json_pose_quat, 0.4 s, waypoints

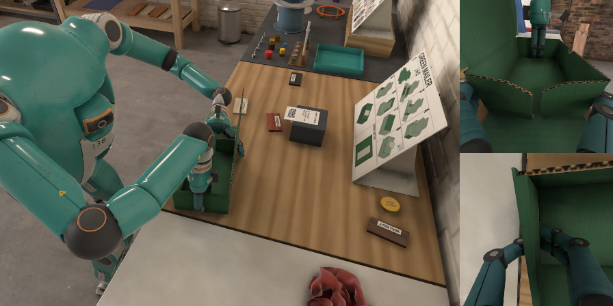R 458 -112 23, 1 -8 -100, -8 99 -8, 4, tips 0 -11 144, 12 11 145, -12 11 145. L 440 91 37, 9 -97 -22, -100 -10 0, 126, tips 0 92 134, 12 -91 135, -12 -92 135. Base. Camera 631 -620 742, -14 71 -70, 98 20 1
{"right": {"position": [0.458, -0.112, 0.023], "rotation": [0.003, -0.039, 0.998, -0.042], "gripper": 0.004, "thumb": [0.000, -0.011, 0.144], "index": [0.012, 0.011, 0.145], "middle": [-0.012, 0.011, 0.145]}, "left": {"position": [0.440, 0.091, 0.037], "rotation": [0.419, 0.578, -0.526, 0.462], "gripper": 0.126, "thumb": [0.000, 0.092, 0.134], "index": [0.012, -0.091, 0.135], "middle": [-0.012, -0.092, 0.135]}, "base": [0.000, 0.000, 0.000]}

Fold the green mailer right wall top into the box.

{"right": {"position": [0.457, -0.112, 0.023], "rotation": [0.001, -0.040, 0.998, -0.041], "gripper": 0.000, "thumb": [0.000, -0.008, 0.143], "index": [0.012, 0.010, 0.145]}, "left": {"position": [0.441, 0.090, 0.037], "rotation": [0.418, 0.580, -0.525, 0.463], "thumb": [0.000, 0.090, 0.136], "index": [0.012, -0.088, 0.137], "middle": [-0.012, -0.089, 0.137]}}
